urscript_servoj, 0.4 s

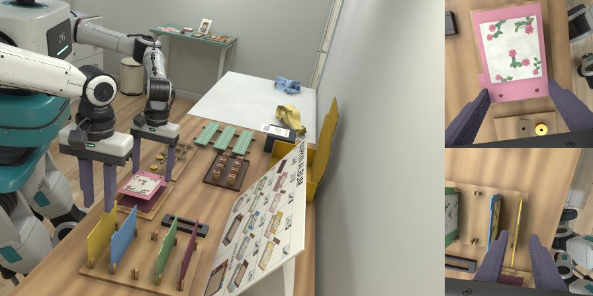R joints 2 114 -8 132 -75 70 -35, 304 -368 146, 0 0 -100, -96 29 0, 34. L joints 82 -3 -94 81 84 -82 -27, 402 -104 51, -2 -6 -100, -94 35 0, 92. Torso joints 355. Base. Camera 426 -960 620, 18 86 -47, 98 -12 14
servoj([0.0271, 1.9907, -0.1359, 2.3058, -1.3162, 1.2146, -0.6184]) # right
rq_move(188) # right
servoj([1.4327, -0.0461, -1.6365, 1.4073, 1.4723, -1.4306, -0.4703]) # left
rq_move(73) # left
set_torso([0.355])
set_base([0.000, 0.000, 0.0000])

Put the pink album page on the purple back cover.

servoj([0.0256, 1.9900, -0.1368, 2.3062, -1.3182, 1.2132, -0.6177]) # right
servoj([1.4258, -0.0500, -1.6497, 1.4004, 1.4678, -1.4165, -0.4712]) # left
rq_move(86) # left
set_base([0.000, 0.000, -0.0001])
